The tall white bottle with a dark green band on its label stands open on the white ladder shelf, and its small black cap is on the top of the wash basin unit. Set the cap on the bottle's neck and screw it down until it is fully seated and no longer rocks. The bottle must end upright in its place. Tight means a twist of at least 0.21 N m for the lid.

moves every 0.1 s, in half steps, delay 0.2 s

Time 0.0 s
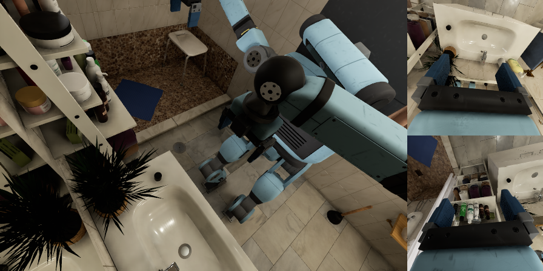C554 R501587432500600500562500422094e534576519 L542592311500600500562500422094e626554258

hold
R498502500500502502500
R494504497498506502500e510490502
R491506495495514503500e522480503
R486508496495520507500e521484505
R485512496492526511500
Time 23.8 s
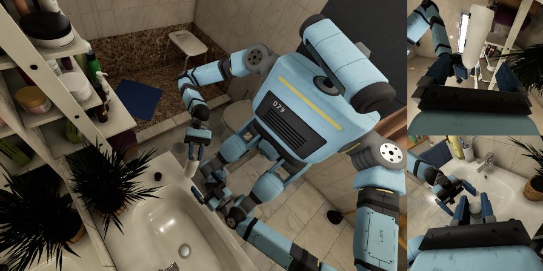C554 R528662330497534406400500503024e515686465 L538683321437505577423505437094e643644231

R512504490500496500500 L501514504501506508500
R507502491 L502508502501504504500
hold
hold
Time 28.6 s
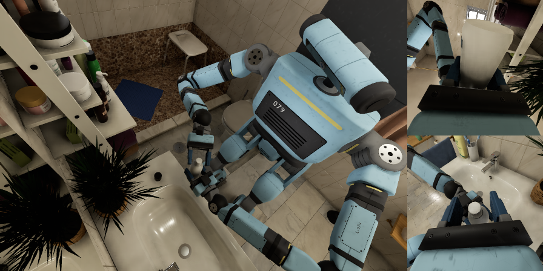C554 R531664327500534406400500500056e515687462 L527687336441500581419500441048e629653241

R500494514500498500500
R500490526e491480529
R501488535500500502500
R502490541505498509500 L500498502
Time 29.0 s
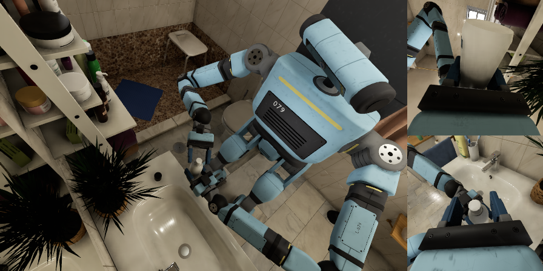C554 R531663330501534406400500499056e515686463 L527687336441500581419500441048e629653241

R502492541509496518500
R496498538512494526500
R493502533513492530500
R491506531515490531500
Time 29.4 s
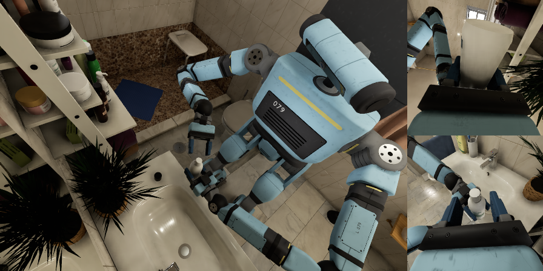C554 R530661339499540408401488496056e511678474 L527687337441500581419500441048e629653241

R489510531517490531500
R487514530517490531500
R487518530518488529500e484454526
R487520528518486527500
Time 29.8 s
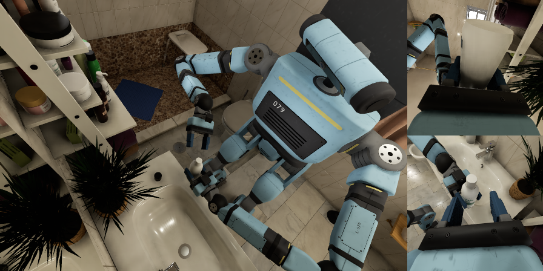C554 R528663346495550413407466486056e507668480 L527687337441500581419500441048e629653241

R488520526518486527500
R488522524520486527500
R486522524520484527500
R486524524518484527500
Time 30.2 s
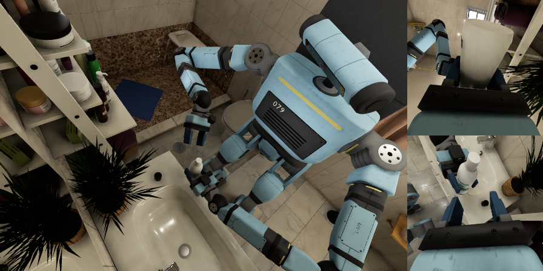C554 R525667351492558419417451473056e505661484 L527687337441500581419500441048e629654241

R488526524518484525500
R486526524521482523500
R484526522521480523500
R485528520521480523500
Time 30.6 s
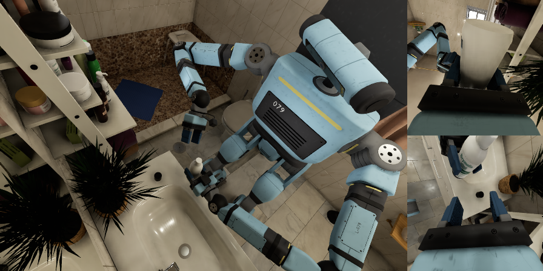C554 R522673357489567427432441456056e504656487 L527687337441500581419500441048e629654241

R487530518521480521500
R486530514519478519500
R486530514521478520500
R486530510521476520500
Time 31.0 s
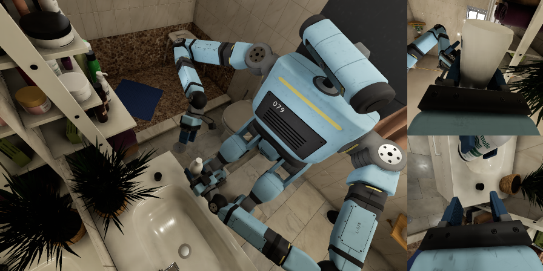C554 R519680361488577437454439435056e503651488 L527687337441500581420500441048e629654241

R485532506522476518500
R485532506520476515500
R485532506520474515500e490494486
R485532504520474515500
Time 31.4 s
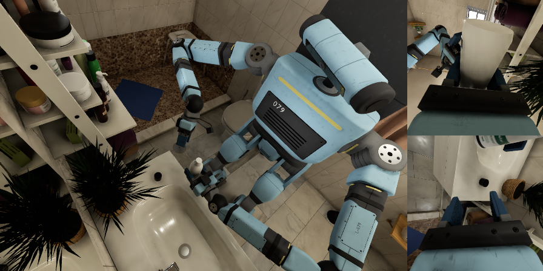C554 R515687363487584447476446420056e501651485 L527687337441500581420500441048e629654241

R486532502520474513500
R486534502521474511500
R486534500521472511500
R486532498521472509500
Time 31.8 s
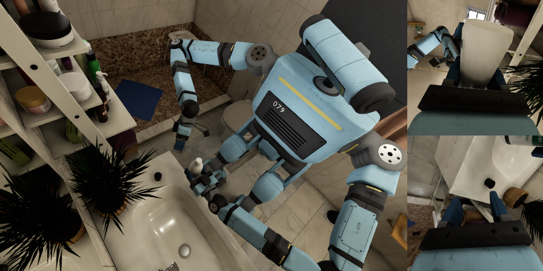C554 R512694364488590458498458409056e499651481 L527687337441500580420500441048e629654241

R486532498521472509500
R488532496519470507500
R488532496519470505500
R489530494519470505500
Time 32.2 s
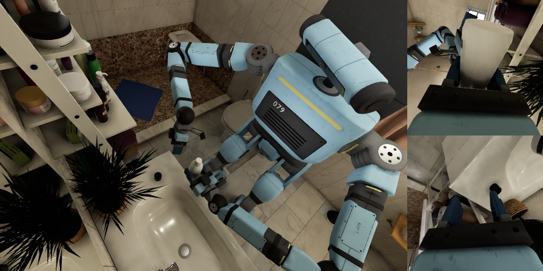C554 R509702363489595470522472406056e497652476 L527687337441500580420500441048e629654241

R487530490520470503500
R489532490518470501500
R488530488518468501500
R488528486518468499500
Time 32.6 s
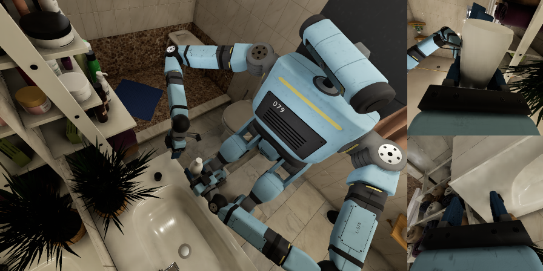C554 R507708361492598480541485410056e495653470 L527687337441500581420500441048e629654241

R488524484516468499500
R489524480515468496500
R489526478515468496500
R488526474512468498500
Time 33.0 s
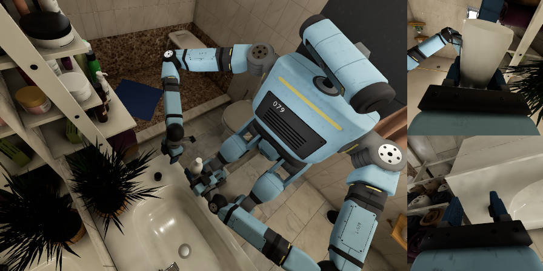C554 R504715357497600493565496424056e493655459 L527687337441500580420500441048e629654241

R488522474509468497500
R492518476504470499500
R493514479502474500500
R495510483500480500500
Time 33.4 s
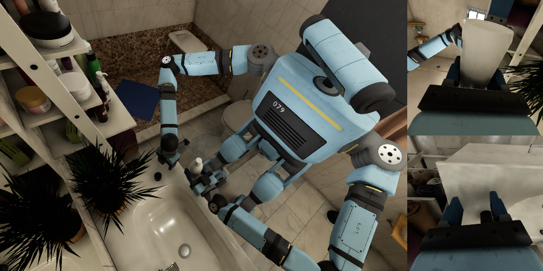C554 R502720352500600500581500442056e492656450 L527687337441500580420501441048e629654241

R498508490500486500500
hold
hold
R500500500
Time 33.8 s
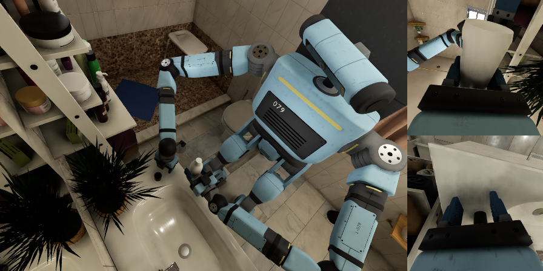C554 R501721349500600500587500451056e492656447 L527687337441500581419501441048e629654241

hold
hold
R498500498
R495500493500500500503
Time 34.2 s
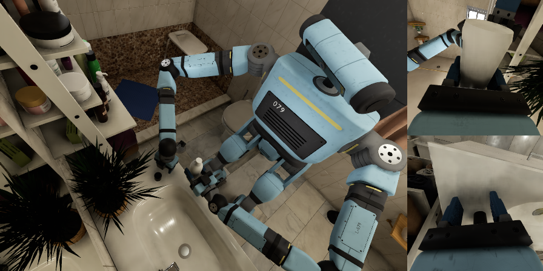C554 R501722349500600500587500451056e492656447 L527687337441500581419500441048e629653241

R492500485
R489502480500500500494
R486502475
R484502473
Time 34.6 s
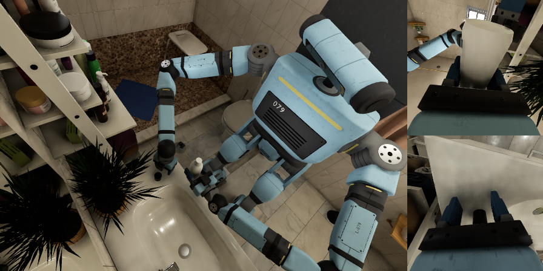C554 R499722346500600500587500451052e491657444 L527687337441500581419500441048e629654241

R484504471
R485504469500500500496
R484502473
R487502478
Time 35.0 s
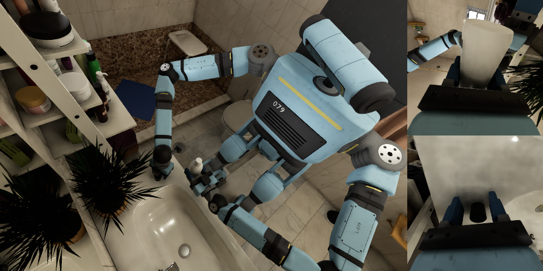C554 R496723340500600500587500451048e492657438 L527687337441500580420500441048e629654241

R490502484
R494500489
hold
R500500498500500500503
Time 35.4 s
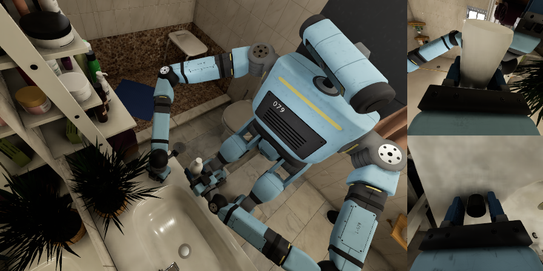C554 R493723337500600500587500451048e492658435 L527687337441500581419500441048e629654241

hold
R502500500500500500496
hold
hold
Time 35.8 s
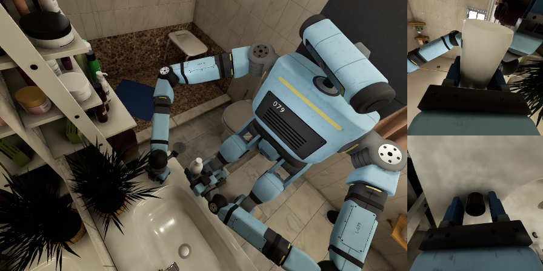C554 R493723336500600500587500451051e492658434 L527687337441500581419500441048e629654241

hold
hold
R500500500500500500495
R500500500500500500495
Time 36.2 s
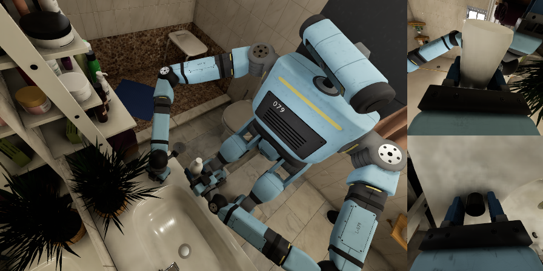C554 R493723336500600500587500451046e492658434 L527687337441500581419500441048e629653241

R500500500500500500495
R500500500500500500495
R500500500500500500495
R500500500500500500495
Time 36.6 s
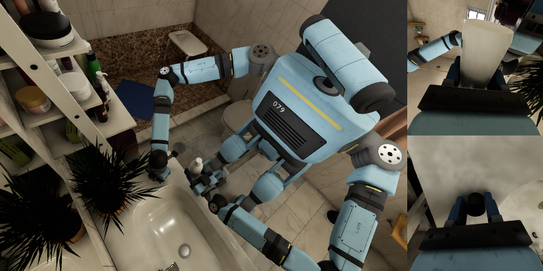C554 R493723336500600500587500451036e492658434 L527687337441500581419500441048e629653241

R500500500500500500495
hold
hold
hold
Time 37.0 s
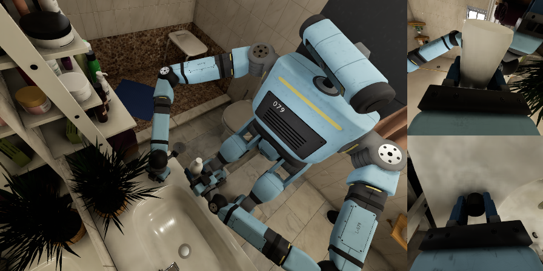C554 R493723336500600500587500451033e492658434 L527687337441500581419500441048e629654241

hold
hold
hold
hold
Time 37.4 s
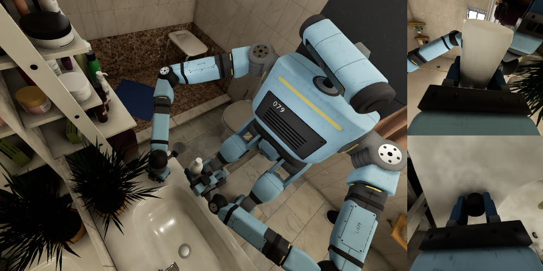C554 R493723336500600500587500451033e492658434 L527687337441500581419500441048e629654241

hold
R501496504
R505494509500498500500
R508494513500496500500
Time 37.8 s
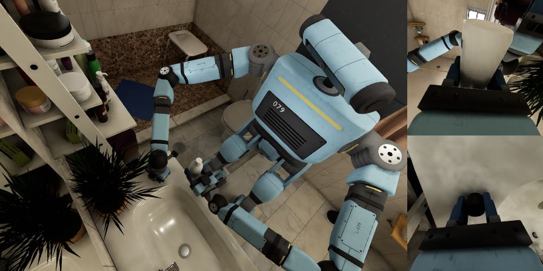C554 R493723336500600500587500451033e492658434 L527687337441500581419500441048e629654241

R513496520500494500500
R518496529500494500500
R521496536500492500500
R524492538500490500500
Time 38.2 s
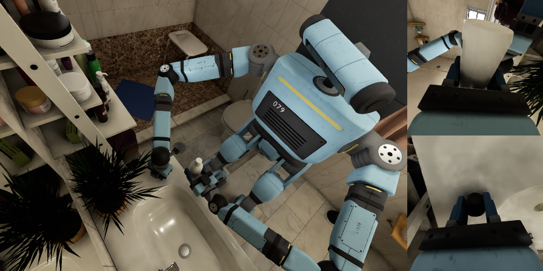C554 R496722341500600500589500454034e491657439 L527687337441500581419501441048e629653241

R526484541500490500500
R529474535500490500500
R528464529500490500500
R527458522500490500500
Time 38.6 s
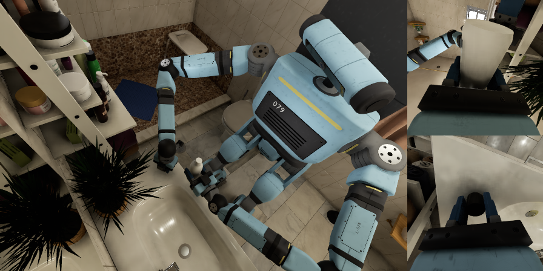C554 R502718349500600500592500461034e491654447 L527687337441500581419500441048e629653241

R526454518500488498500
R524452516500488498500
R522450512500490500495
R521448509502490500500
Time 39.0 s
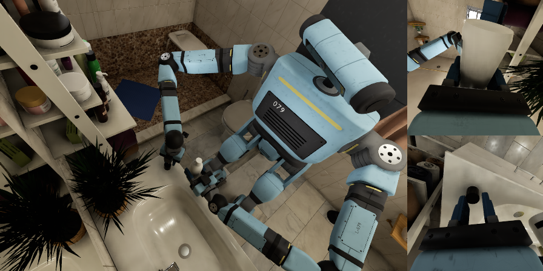C554 R507708354500600500595500469028e490650452 L527687337441500581419500441048e629654241

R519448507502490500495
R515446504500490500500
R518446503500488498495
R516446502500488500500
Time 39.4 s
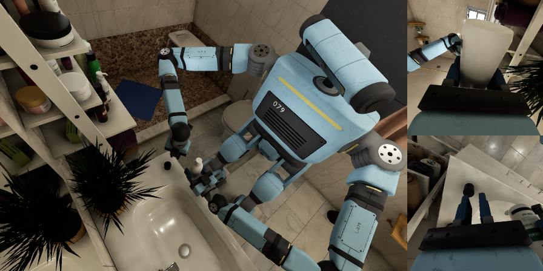C554 R511697355500600500597500476018e488646453 L527687337441500581419500441048e629654241

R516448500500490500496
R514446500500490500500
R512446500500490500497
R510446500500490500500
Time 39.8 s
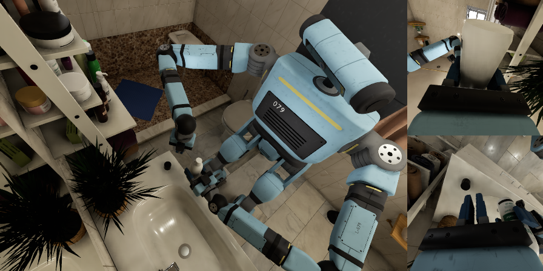C554 R515685356500600500599500485008e487641452 L527687337441500581419500441048e629654241

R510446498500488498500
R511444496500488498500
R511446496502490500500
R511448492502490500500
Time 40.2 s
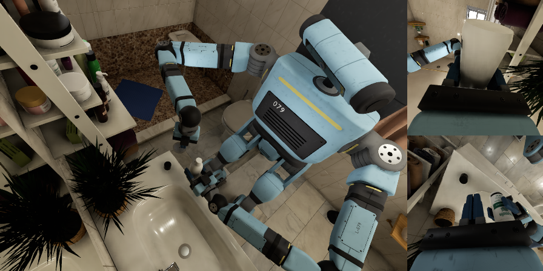C554 R517673355500600500600500493001e486636450 L527687337441500581419500441048e629654241

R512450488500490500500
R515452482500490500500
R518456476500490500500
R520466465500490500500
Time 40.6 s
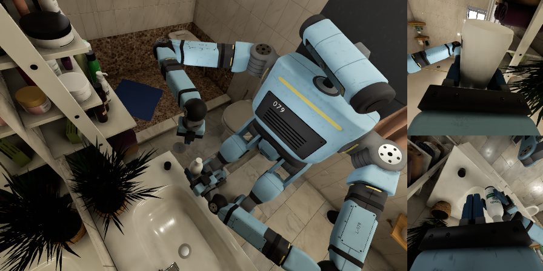C554 R519663353500600500600500500001e485633446 L527687337441500581419500441048e629654241

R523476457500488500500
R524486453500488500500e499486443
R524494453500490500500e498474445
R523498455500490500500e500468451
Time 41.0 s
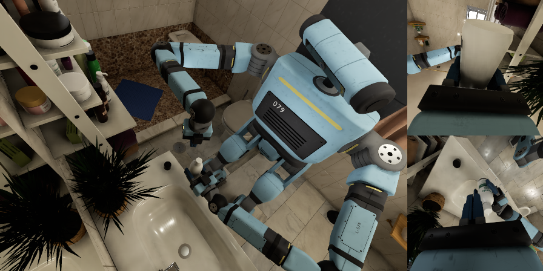C554 R524656345500600500600500508001e484630436 L527687337441500581419500441048e629654241

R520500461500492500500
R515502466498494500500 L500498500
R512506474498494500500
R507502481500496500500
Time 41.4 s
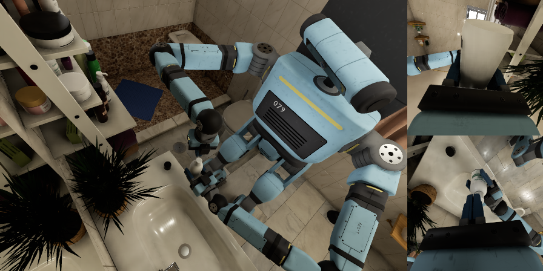C554 R529656335500600500599500516001e484625423 L527687337441500581419500441048e629653241

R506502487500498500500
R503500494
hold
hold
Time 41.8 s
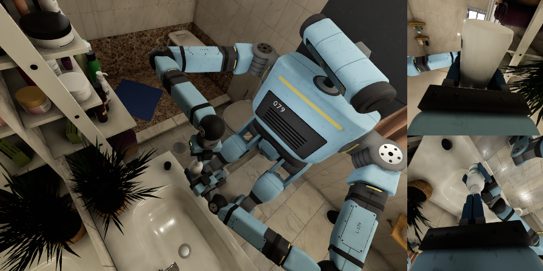C554 R531656332500600500598500518001e485625420 L527687336441500581419501441048e629653241

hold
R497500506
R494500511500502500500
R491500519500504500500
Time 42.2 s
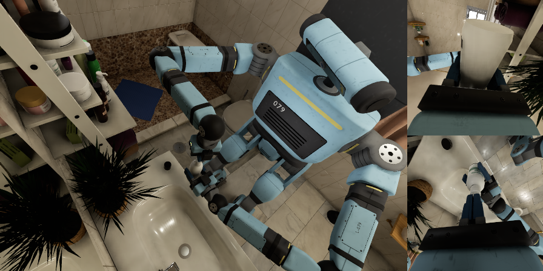C554 R530656332500600500598500518001e485625420 L527687336441500581419500441048e629653241

R487498528500504500500
R482498538500506500500
R474500547500508500540
R472506552500510500540
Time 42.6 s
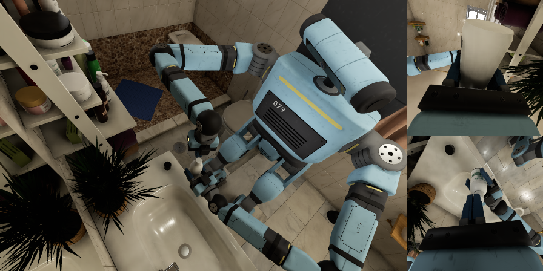C554 R528656337500600500599500515001e484625425 L527687337441500581419500441048e629653241

R471512556500512500540
R470526550500512500533
R471540542500510500500e503508557
R477552533502510500500
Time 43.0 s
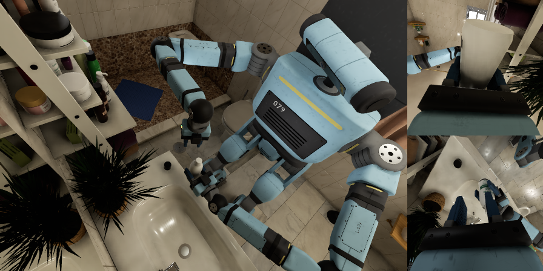C554 R521659350500600499600500506050e484627442 L527687337441500580420500441048e629653241

R480558523502512500500
R483562516500512500500
R484564512500512500500
R485564508500510500500
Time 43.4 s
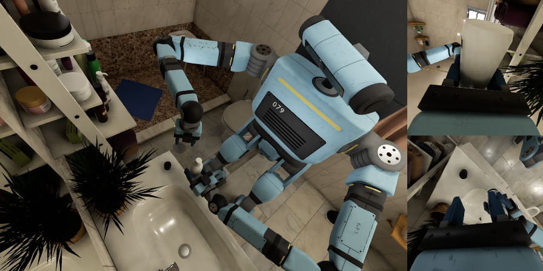C554 R516670355500600500600500498050e484629449 L527687336441500581419500441048e629654240

R483564505500510500500
R481564503500512500500
R482564499500512500500
R479564495500510500500
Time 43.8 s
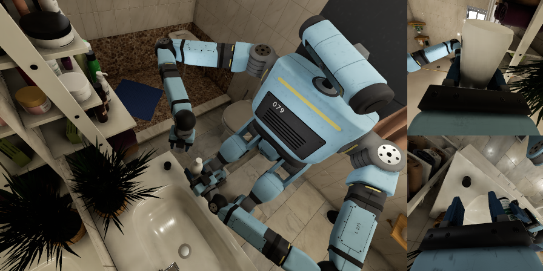C554 R513684356500600500600500490050e486635452 L527687337441500580420500441048e629654240

R478564488500510502500
R474560484500512502500
R475556480500512500500
R479554480498510500500
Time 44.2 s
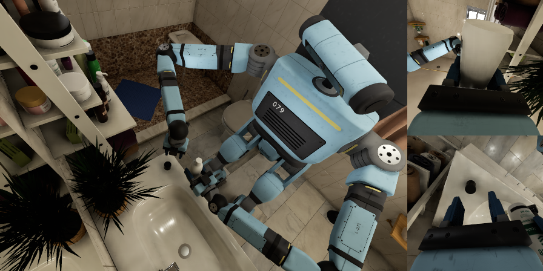C554 R508698355500600501598500482050e487641452 L527687337441500580420500441048e629654240

R482550487498508500500
R487542492500508500500
R495534495500506500500
R498524498500504502500
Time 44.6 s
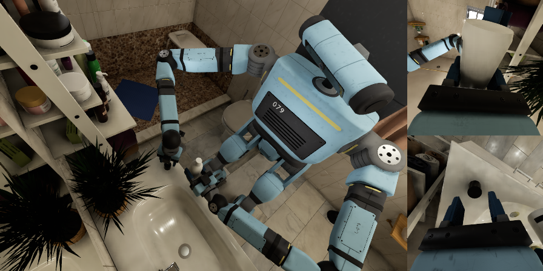C554 R503711351500600500596500474050e488648448 L527687337441500580420500441048e629654240

R498516500
R500508502500502500500
R502502502
hold
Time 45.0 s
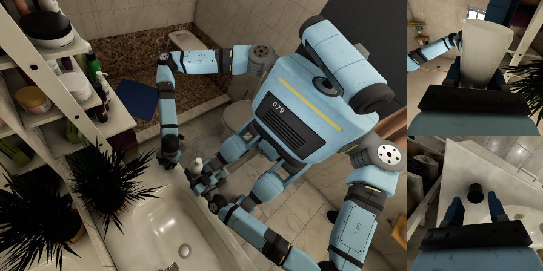C554 R503715351500600500596500471050e489649448 L527687337441500581419500441048e629654240

hold
R500504500
R500510498
R500518500
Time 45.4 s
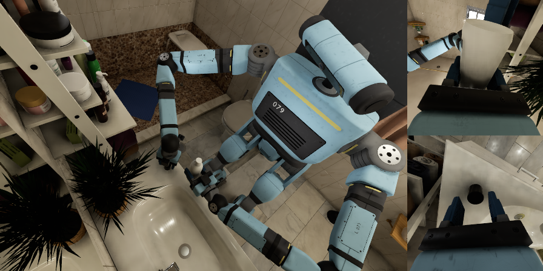C554 R503715351500600500596500471050e489649448 L527687337441500581419500441048e629654240

R502524502
R502526500
R500524500
R500518500
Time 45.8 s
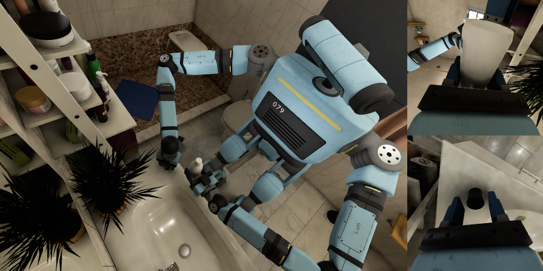C554 R503720351500600500596500471050e489652447 L527687337441500581419500441048e629654240

R500512500
hold
hold
hold
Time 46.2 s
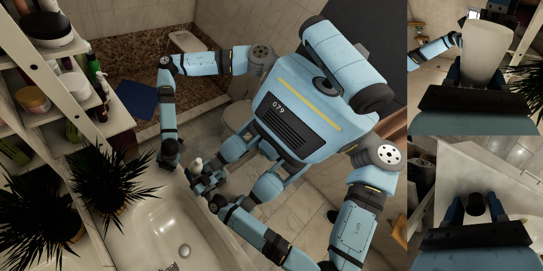C554 R503723351500600500596500471050e490653447 L527687337441500581419500441048e629654240

R500500500500500500476
hold
hold
hold
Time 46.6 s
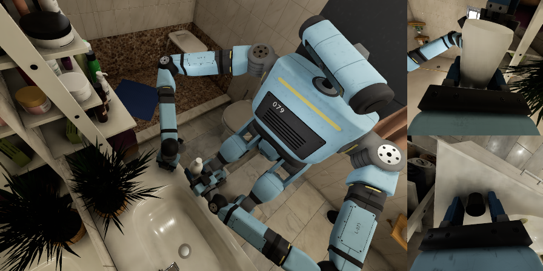C554 R503723351500600500596500471042e490653447 L527687337441500581419500441048e629654240

hold
hold
R502498500500500500492
hold
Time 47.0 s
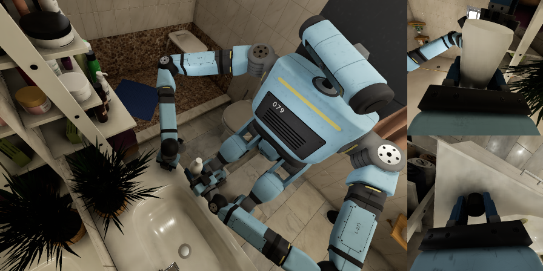C554 R503723351500600500596500471033e490653447 L527687337441500581419500441048e629654240

R500500500
hold
hold
hold
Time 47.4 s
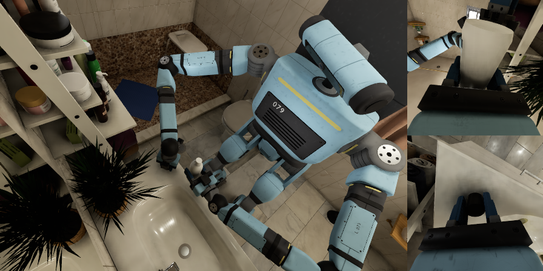C554 R503723351500600500596500471033e490653447 L527687337441500581419500441048e629654240

R500500500500500500490
hold
hold
hold
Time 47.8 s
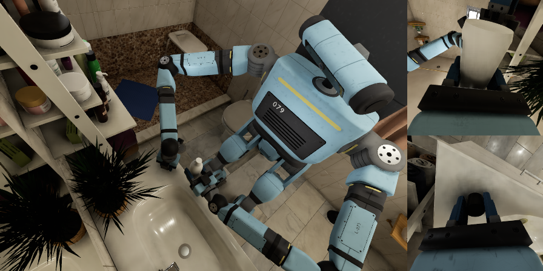C554 R503723351500600500596500471033e490653447 L527687337441500581419500441048e629654240

hold
hold
R500496500
R500494498
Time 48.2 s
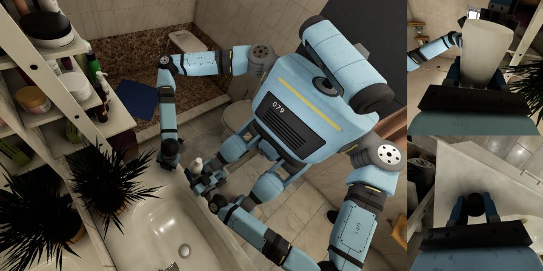C554 R503723351500600500596500471033e490653447 L527687337441500581419500441048e629654240

R500490498
R502486500
R500484502
R500486502
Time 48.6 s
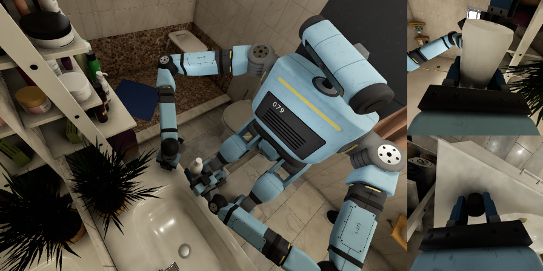C554 R503721350500600500596500471033e490652447 L527687337441500581419500441048e629654240

R500490500
R498492500
hold
hold
